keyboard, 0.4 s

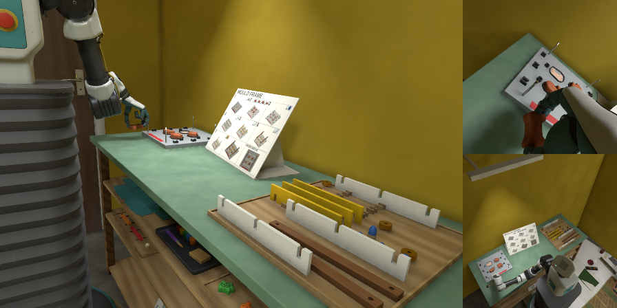R -438 274 1421, 0 100 0, 82 0 58, 53, tips 15 11 124, 23 75 125, 6 83 125, -10 40 60, -21 39 55. Base. Camera 1126, 1 27 96, 100 -5 0

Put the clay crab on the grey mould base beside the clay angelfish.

> d53 r1 w28 q16 x15 thumb 0 1 0 ring 0 0 -1 little -1 1 -2
